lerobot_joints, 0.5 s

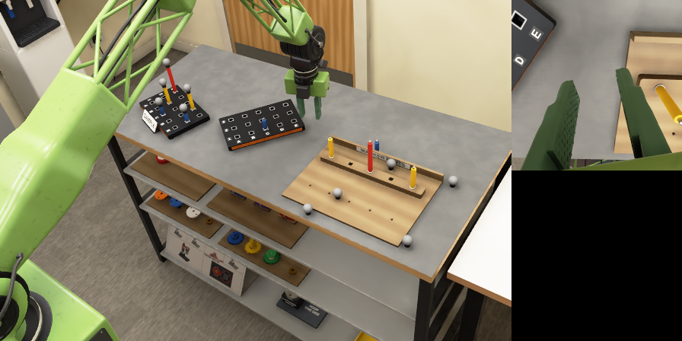R joints -2 62 84 0 34 -15, 987 27 100, 0 0 -100, 29 -96 0, 36. Torso joints 816. Base. Camera 32 -697 1034, 51 53 -68, 61 -78 -15
{"j1.pos": -1.7, "j2.pos": 62.2, "j3.pos": 83.8, "j4.pos": -0.2, "j5.pos": 34.0, "j6.pos": -14.9, "grip.pos": 34, "t1.pos": 815.6, "forward.pos": 0.0, "left.pos": 0.0, "turn_left.pos": 0.0}

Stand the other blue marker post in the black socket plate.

{"j1.pos": 5.9, "j2.pos": 64.2, "j3.pos": 77.9, "j4.pos": 0.1, "j5.pos": 38.0, "j6.pos": -11.6, "grip.pos": 34, "t1.pos": 815.6, "forward.pos": 0.0, "left.pos": 0.0, "turn_left.pos": 0.0}
